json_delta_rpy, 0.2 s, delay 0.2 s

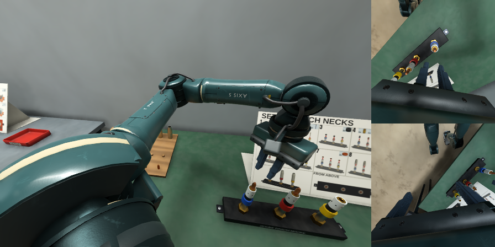R 300 -185 341, 0 0 -100, 0 100 0, 110. L 400 103 199, 1 0 -100, 19 98 1, 23. Base. Head 50 32. Camera 87 69 488, 55 65 -53, 77 -64 0

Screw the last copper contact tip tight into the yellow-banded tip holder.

{"left": {"position": {"x": -19.2, "y": 40.5, "z": -12.2}, "rotation": {"roll": -0.3, "pitch": 0.6, "yaw": 7.2}}}
